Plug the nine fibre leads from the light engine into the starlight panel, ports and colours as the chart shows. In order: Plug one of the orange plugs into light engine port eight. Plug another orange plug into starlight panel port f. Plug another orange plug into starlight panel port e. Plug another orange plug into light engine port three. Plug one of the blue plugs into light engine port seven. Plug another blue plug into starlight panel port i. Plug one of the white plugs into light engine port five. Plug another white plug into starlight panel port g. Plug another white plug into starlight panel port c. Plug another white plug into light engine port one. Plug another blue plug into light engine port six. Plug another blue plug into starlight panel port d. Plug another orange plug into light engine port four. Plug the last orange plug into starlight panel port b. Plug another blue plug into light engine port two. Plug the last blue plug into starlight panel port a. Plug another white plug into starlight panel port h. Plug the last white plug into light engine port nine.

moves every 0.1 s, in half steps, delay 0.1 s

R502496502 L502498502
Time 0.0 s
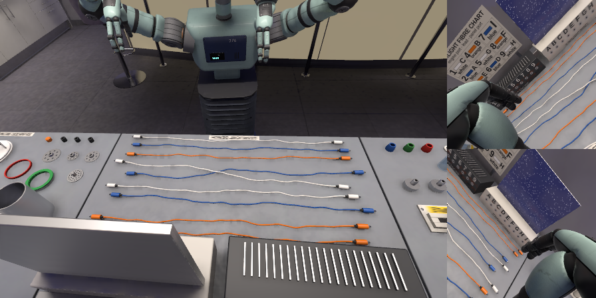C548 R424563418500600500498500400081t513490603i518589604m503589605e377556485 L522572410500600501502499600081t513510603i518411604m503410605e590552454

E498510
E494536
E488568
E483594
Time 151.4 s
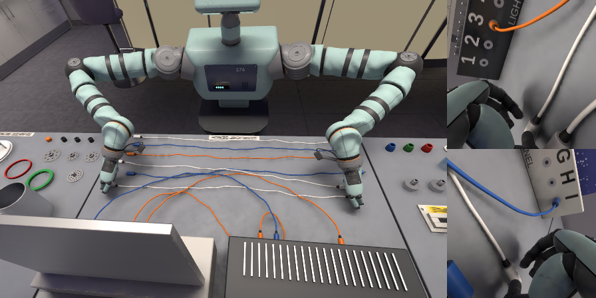C548 R393654353458591504490500401010t515523590i514556592m505536562e370591430 L589654332542591497509500600010t514477590i515444591m505464562e626588403

R502506502 L501508488500500500500
R500504500 L500510498
L500504502
R500498502
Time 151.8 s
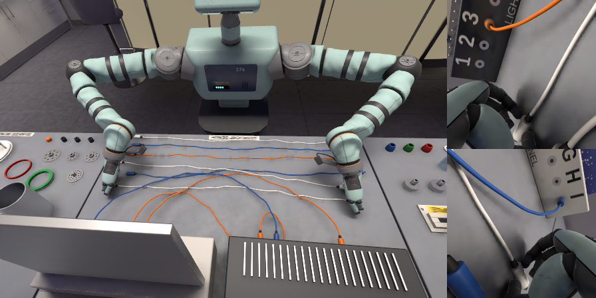C548 R393655352458591504490500401010t515523590i514556592m505536562e370592430 L589656330542591496509500600010t514477590i515444591m505464562e626590402

Lt501500500
Li500500501
hold
L500500504500504500500
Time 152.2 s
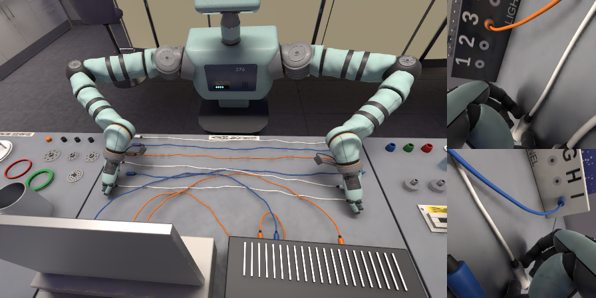C548 R393655352458591504490500401010t515523590i514556592m505536562e370592430 L589656330542591496509500600010t514477590i515444591m505464562e626590402

R502498502 L498500504500508500500
L498498504500508500500
R502498502 L498498504500508500500t501500501
R502498502 Li499500501
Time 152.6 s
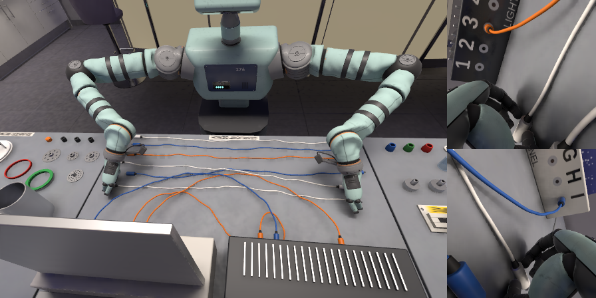C548 R394655352458591504490500401010t515523590i514556591m505536562e370592429 L589656330542591494514500599010t515477590i515444592m505464562e626589403

Lt500500501
L500500504t500501500
hold
hold
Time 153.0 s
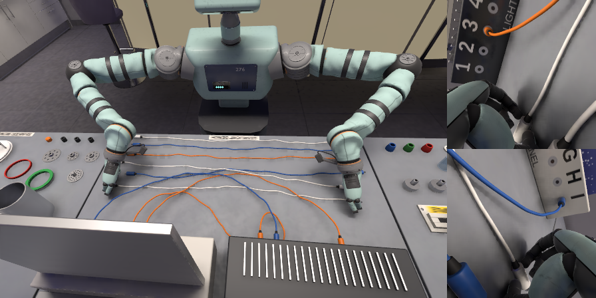C548 R394655352458591504490500401010t515523590i514556591m505536562e370592429 L589655330542590493515501599010t515477591i514444592m505464562e627589404

Rt500503500i500497500 Lt500498500i500503500
Rt500505500i501495500 L500498502t500495500i501506500
hold
Ri501495500 Li501506500
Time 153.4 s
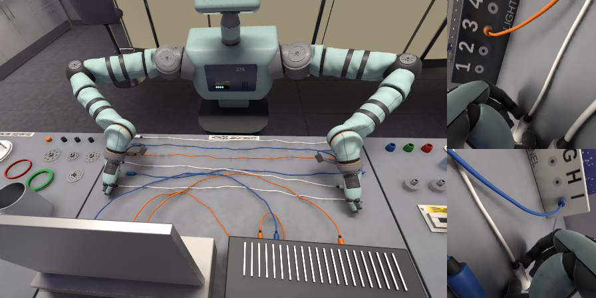C548 R394656352458591504490500401006t515526590i515553591m505536562e370592429 L589655330542591493515500599007t515475591i515447592m505464562e627589403

Ri500495500 Li501505500
Rt500500499i500497499 Lt500501499i500502499
Rt501504497i501494497m500500498 Lt501497497i501505497m500500498
R500498502t501509495i502492495m500500497 Lt501492495i501508494m500500497
